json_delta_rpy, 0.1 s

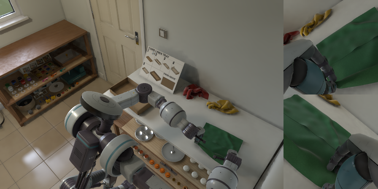R 646 -610 820, 0 0 -100, 98 21 0, 33, tips 22 34 152, 30 86 154, 6 89 153. L 630 -369 859, -3 -1 -100, -99 -16 3, 0, tips 22 -52 151, 30 -69 154, 6 -66 153. Base. Camera -260 -816 2293, 47 53 -71, 71 -70 -6

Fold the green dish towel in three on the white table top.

{"right": {"position": {"x": 0.9, "y": 0.4, "z": 0.1}, "grip": 0.15, "thumb": {"thumb_x": 0.1, "thumb_y": 3.1, "thumb_z": -0.7}, "index": {"index_x": 0.0, "index_y": -2.7, "index_z": -0.4}, "middle": {"middle_x": 0.0, "middle_y": -2.0, "middle_z": -0.2}}}
